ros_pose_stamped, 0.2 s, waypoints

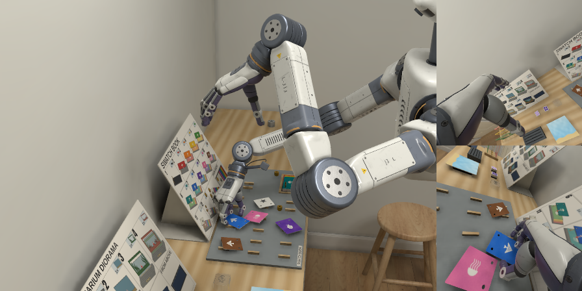R 590 -158 23, -13 9 -99, 47 88 2, 39, tips 15 10 115, 15 84 116, 6 43 74, -9 40 66, -22 39 59. L 519 248 548, 0 0 -100, -100 0 0, 96, tips 15 12 123, 21 -106 124, 4 -106 125, -13 -107 122, -28 -104 102. Base. Camera 329 1364 1015, 18 -89 -42, -98 -19 -2
right_pose: {position: {x: 0.5904, y: -0.1580, z: 0.0232}, orientation: {x: -0.242, y: -0.967, z: -0.030, w: 0.076}}
right_gripper: {position: 0.0390}
right_thumb: {thumb_x: 0.0152, thumb_y: 0.0095, thumb_z: 0.1153}
right_index: {index_x: 0.0147, index_y: 0.0840, index_z: 0.1162}
right_middle: {middle_x: 0.0062, middle_y: 0.0431, middle_z: 0.0744}
right_ring: {ring_x: -0.0095, ring_y: 0.0402, ring_z: 0.0655}
right_little: {little_x: -0.0216, little_y: 0.0394, little_z: 0.0593}
left_pose: {position: {x: 0.5187, y: 0.2476, z: 0.5485}, orientation: {x: -0.707, y: 0.707, z: 0.000, w: 0.000}}
left_gripper: {position: 0.0960}
left_thumb: {thumb_x: 0.0150, thumb_y: 0.0120, thumb_z: 0.1231}
left_index: {index_x: 0.0211, index_y: -0.1056, index_z: 0.1242}
left_middle: {middle_x: 0.0040, middle_y: -0.1062, middle_z: 0.1253}
left_ring: {ring_x: -0.0126, ring_y: -0.1069, ring_z: 0.1215}
left_little: {little_x: -0.0282, little_y: -0.1044, little_z: 0.1022}
base: {forward: 0.0000, left: 0.0000, turn_left: 0.000}

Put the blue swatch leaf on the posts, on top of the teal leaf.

right_pose: {position: {x: 0.5904, y: -0.1580, z: 0.0172}, orientation: {x: -0.242, y: -0.967, z: -0.030, w: 0.075}}
right_thumb: {thumb_x: 0.0150, thumb_y: 0.0092, thumb_z: 0.1156}
right_index: {index_x: 0.0148, index_y: 0.0837, index_z: 0.1156}
right_middle: {middle_x: 0.0062, middle_y: 0.0431, middle_z: 0.0745}
right_ring: {ring_x: -0.0095, ring_y: 0.0402, ring_z: 0.0656}
right_little: {little_x: -0.0214, little_y: 0.0394, little_z: 0.0594}
left_pose: {position: {x: 0.5187, y: 0.2475, z: 0.5485}, orientation: {x: -0.708, y: 0.707, z: 0.000, w: 0.000}}
